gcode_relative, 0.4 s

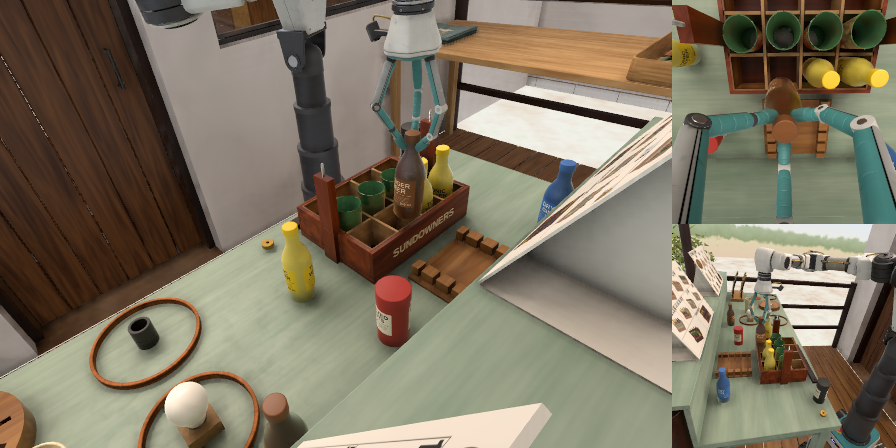R 501 -452 254, 1 0 -100, 77 64 1, 17, tips 0 -14 198, 12 8 199, -14 8 199. Base. Camera 718 -1056 566, -43 67 -60, 87 48 -9

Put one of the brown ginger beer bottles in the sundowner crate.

G91 G1 X-21.0 Y8.0 Z-10.6 A-0.1 B0.2 C0.0 S38.6
